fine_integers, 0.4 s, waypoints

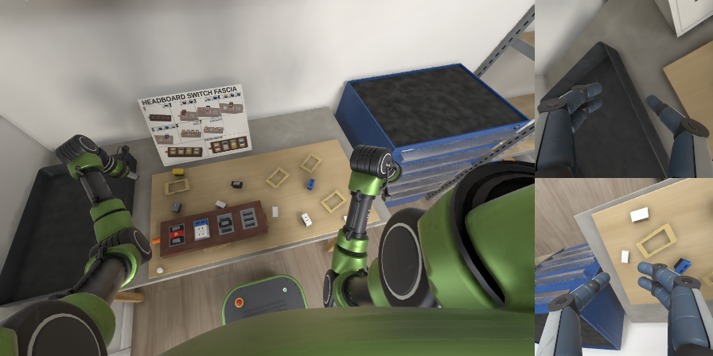R 360 -442 195, 17 -16 -97, 20 97 -13, 38, tips 0 -28 145, 12 27 146, -12 27 146. L 687 427 117, 50 22 -84, -49 -73 -48, 61, tips 0 40 146, 12 -38 147, -12 -38 147. Base. Head -14 59. Camera 100 -16 833, 50 -12 -86, -24 -97 0
35976,-44209,19511,2824,29330,-2159,3782,0,-2802,14540,1152,2698,14630,-1151,2682,14637,68717,42681,11671,-25374,8779,-5855,6137,0,3998,14557,1152,-3848,14698,-1152,-3849,14698,0,0,0,-2426,10288

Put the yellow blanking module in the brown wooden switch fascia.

33799,-46332,20072,3569,29297,-2495,3789,0,-2776,14534,1152,2708,14624,-1151,2674,14630,69680,29239,11092,-30130,4728,-2072,6188,0,4019,14559,1152,-3879,14701,-1151,-3879,14701,1,-20,-2,-2398,10290
